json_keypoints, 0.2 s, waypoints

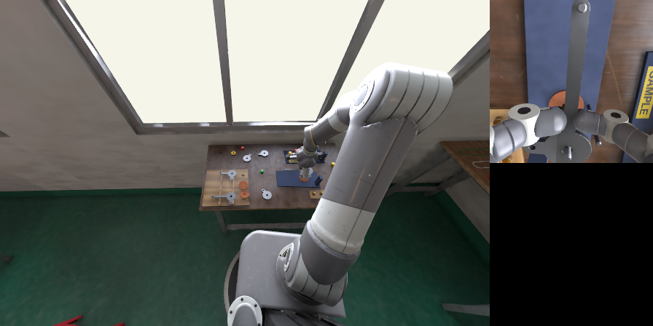R 541 -92 848, 6 -6 -100, 99 10 5, 6, tips 0 -17 158, 30 106 172, 0 12 160, -30 95 176. Base. Camera 13 164 1596, 59 6 -81, 10 -100 0
{"arm": {"points": [534.0, -84.6, 967.6, 527.9, -93.5, 847.3, 553.6, -91.0, 848.6], "thumb": [0.0, -16.8, 158.0], "index": [30.3, 105.6, 171.9], "middle": [0.0, 12.3, 159.9], "ring": [-30.3, 94.8, 176.3]}, "base": [0.0, 0.0, 0.000]}

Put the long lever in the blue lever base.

{"arm": {"points": [534.1, -84.5, 963.4, 530.9, -93.2, 843.4, 550.8, -91.3, 844.4], "thumb": [0.0, -11.6, 154.8], "index": [30.3, 107.2, 170.8], "middle": [0.0, 3.3, 154.9], "ring": [-30.3, 94.8, 175.9]}, "base": [0.2, 0.0, 0.000]}
